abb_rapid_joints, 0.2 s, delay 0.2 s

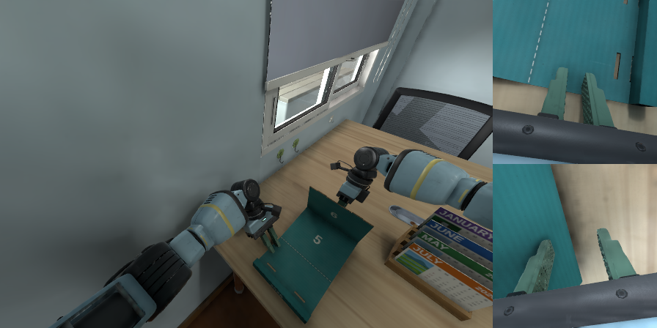R joints 93 48 -87 70 101 -82 -21, 524 -335 79, -21 26 -94, 60 -72 -34, 50. L joints 70 -13 -43 40 63 -94 -103, 445 -108 18, -49 -42 -76, -64 76 -1, 18. Torso joints 445. Head -3 41. Camera 173 -4 616, 75 -4 -66, -5 -100 0
T_ROB_R: MoveAbsJ [93.4,47.8,-86.8,70.0,100.9,-81.8,-20.7], vmax, fine, tool0;
T_ROB_R: g_MoveTo 49.7;
T_ROB_L: MoveAbsJ [69.6,-13.4,-43.3,39.7,62.8,-93.7,-103.2], vmax, fine, tool0;
T_ROB_L: g_MoveTo 17.9;
Set_torso [445.2];
Set_head [-3.0,41.3];

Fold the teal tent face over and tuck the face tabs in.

T_ROB_R: MoveAbsJ [98.3,52.9,-86.5,89.0,101.8,-83.6,-5.8], vmax, fine, tool0;
T_ROB_R: g_MoveTo 50.3;
T_ROB_L: MoveAbsJ [69.1,-13.7,-43.8,38.1,61.8,-92.0,-103.9], vmax, fine, tool0;
T_ROB_L: g_MoveTo 17.7;
Set_head [-2.8,41.2];
